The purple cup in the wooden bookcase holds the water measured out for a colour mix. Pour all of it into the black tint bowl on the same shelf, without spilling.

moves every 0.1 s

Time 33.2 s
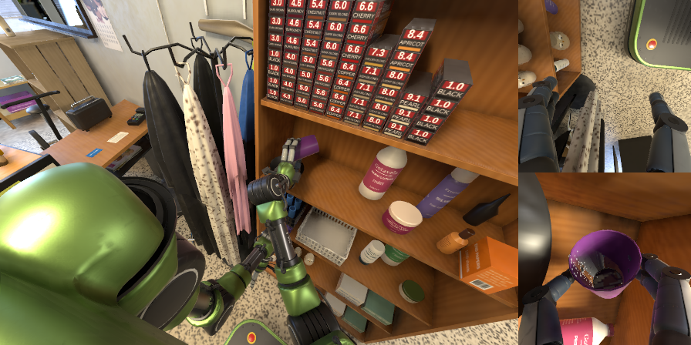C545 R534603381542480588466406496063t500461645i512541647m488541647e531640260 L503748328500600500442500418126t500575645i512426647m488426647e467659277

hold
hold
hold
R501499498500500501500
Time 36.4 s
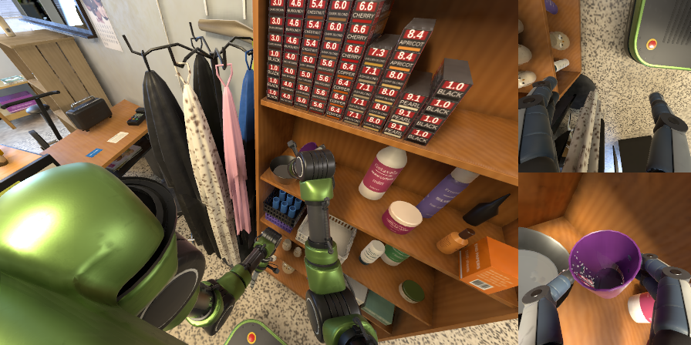C545 R547609378547537580572431490063t500461645i512541647m488541647e542635269 L503748328500600500442500418126t500575645i512426647m488426647e467659277

R512503493502502516500
R513503493502501516500
R513503493502500516500
R513504495502500516500
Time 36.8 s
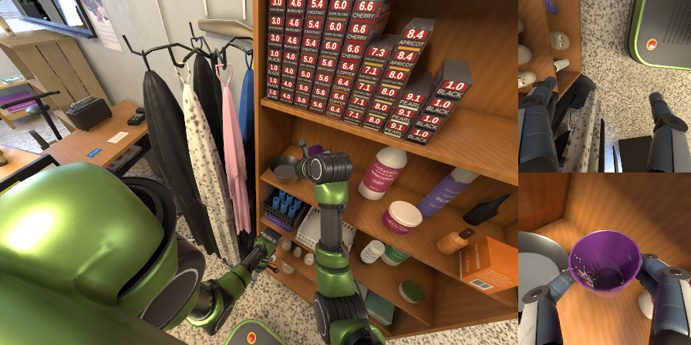C545 R551610377541544580583446488063t500461645i512541647m488541647e547636268 L502748328500600500442500418126t500575645i512426647m488426647e467659277

R513504496502501517500
R513504499502501517500
R513503501502501517500
R512503503502501517500
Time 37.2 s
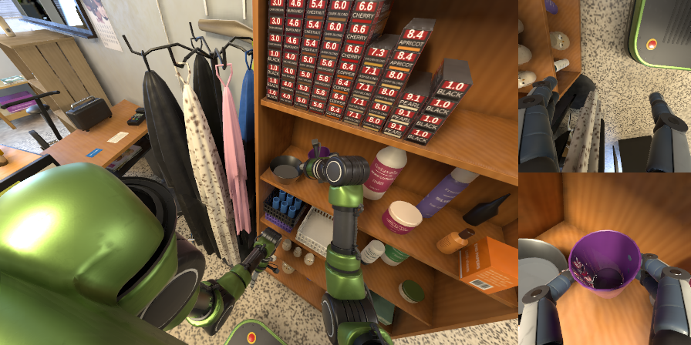C545 R555612377533549581591462486063t500461645i512541647m488541647e551637267 L502748328500600500442500418126t500575645i512426647m488426647e466659277

R511503505502501517500
R510503507502502517500
R508503509502502516500
R506501511503502515500
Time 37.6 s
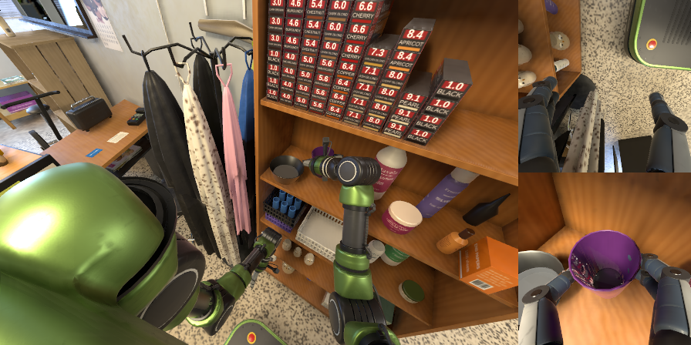C545 R557613380525553581597480483063t500461645i512541647m488541647e555637266 L502748328500600500442500418126t500575645i512426647m488426647e466659277

R504501513503502514500
R504501514502502513500
R503501515502502512500
R502501516502502510500
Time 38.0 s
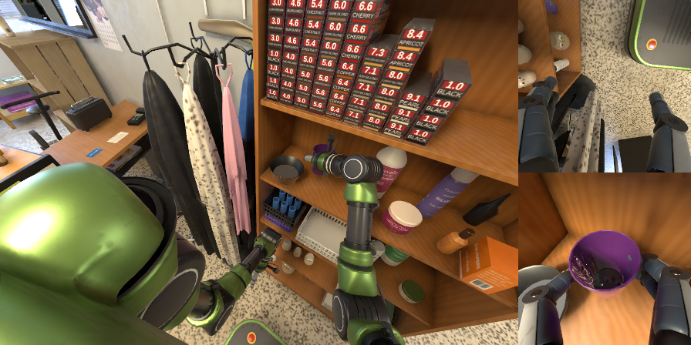C545 R558614385519554582598494481063t500461645i512541647m488541647e558636268 L502748328500600500442500418126t500575645i512426647m488426647e466659277

R501501517502502508500
R499500518501502505500
R498499518500502503500
R496499519500502501500
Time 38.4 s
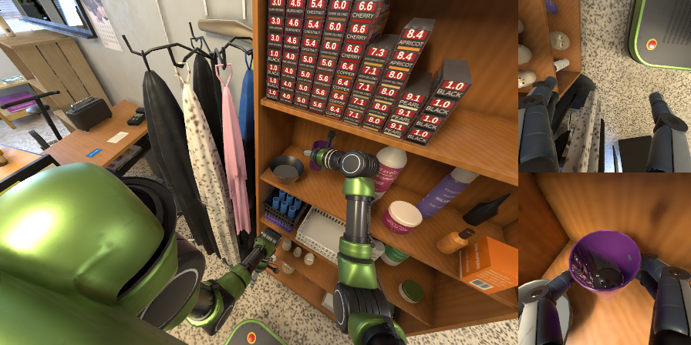C545 R558614391518554582598500478063t500461645i512541647m488541647e558634270 L502748328500600500442500418126t500575645i512426647m488426647e466659277

R496499519500503500500
R495500519
R494500519500503500500
R493501518
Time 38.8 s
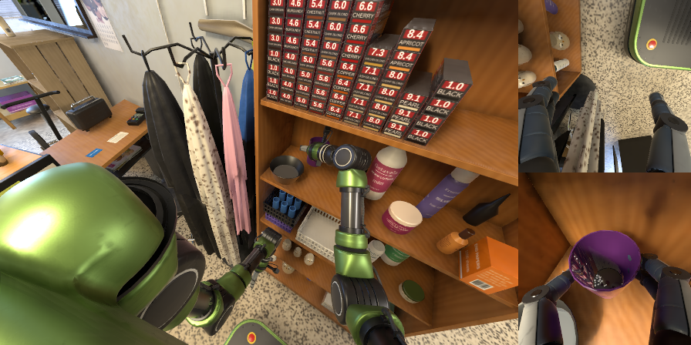C545 R557615398520555581597500476063t500461645i512541647m488541647e557630274 L502748328500600500442500418126t500575645i512426647m488426647e466659277

R493500518500502500500
R494502517500502500500
R494502517500502500500
R494504514
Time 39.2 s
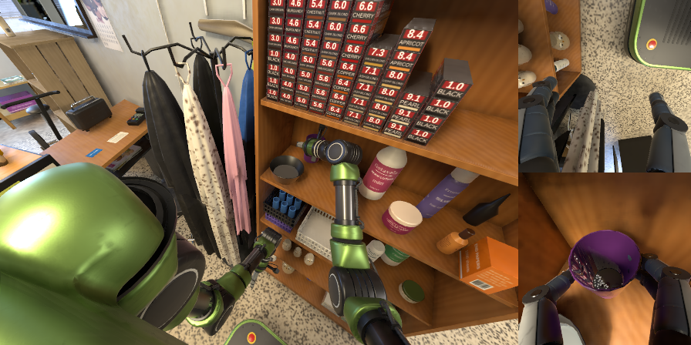C545 R555616404522555580596500473063t500461645i512541647m488541647e555626277 L502748328500600500442500418126t500575645i512426647m488426647e466659277

R494504512500501500500
R496505509500501500500
R497506506
R498507503
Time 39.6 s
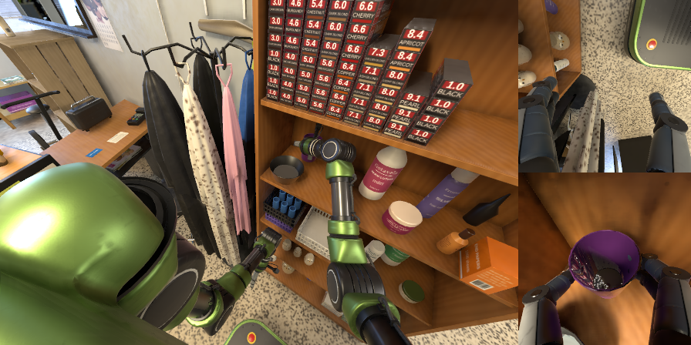C545 R553618407523555580596500472063t500461645i512541647m488541647e554624279 L502748328500600500442500418126t500575645i512426647m488426647e466659276

R499506502
R499504500
R500502499
hold
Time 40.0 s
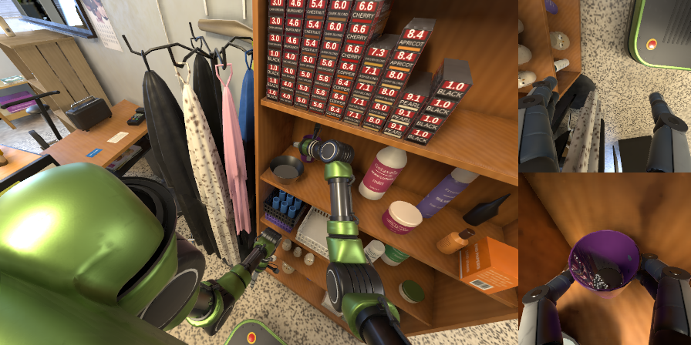C545 R553619408523555580596500472063t500461645i512541647m488541647e554624279 L502748328500600500442500418126t500575645i512426647m488426647e466659276

hold
hold
R500500498
R500501498
